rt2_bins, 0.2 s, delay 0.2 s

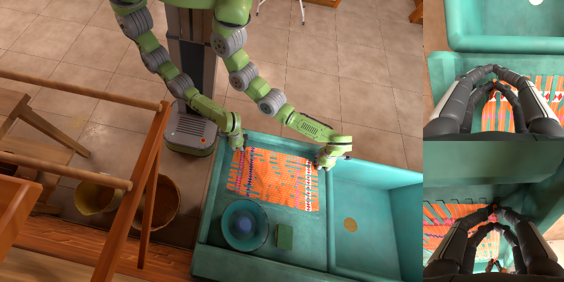R 377 364 23, -6 34 -94, -100 -1 6, 0, tips 19 -5 147, 18 6 148, -18 6 148, -18 -5 149. L 382 764 22, -1 24 -97, 100 0 -1, 0, tips 18 4 148, 18 -6 149, -18 -7 148, -18 8 148. Camera 790 251 938, -40 -4 -91, -21 98 6

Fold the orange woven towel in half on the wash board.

0 128 129 141 128 128 128 255 128 126 129 128 130 129 128 130 130 128 126 129 127 128 141 128 128 128 255 128 128 128 128 128 128 128 128 128 128 128 128
